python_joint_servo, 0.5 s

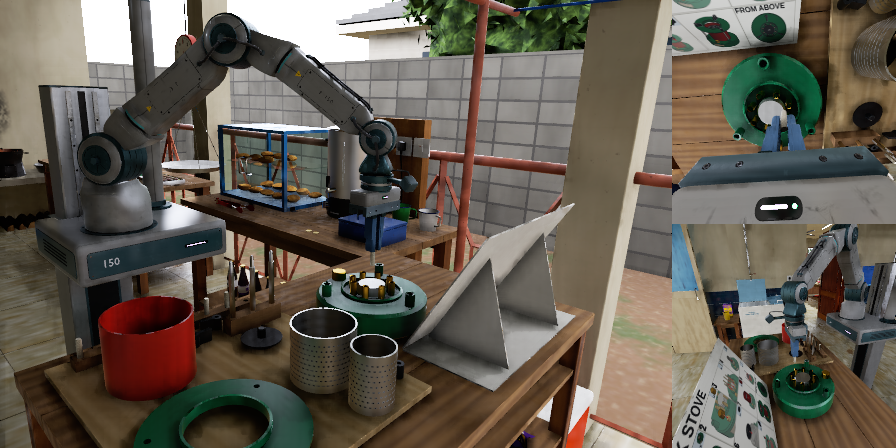R joints -34 44 -2 82 2 53 32, 559 326 983, 0 0 -100, 0 -100 0, 9. Torso joints 591. Camera 1156 -418 1279, -67 70 -26, 72 69 2
arm.servo_j([-0.598, 0.774, -0.030, 1.439, 0.030, 0.929, 0.561])
arm.gripper.move(0.009)
torso.move(0.591)

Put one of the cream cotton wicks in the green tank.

arm.servo_j([-0.597, 0.870, -0.028, 1.359, 0.031, 0.907, 0.562])
arm.gripper.move(0.008)
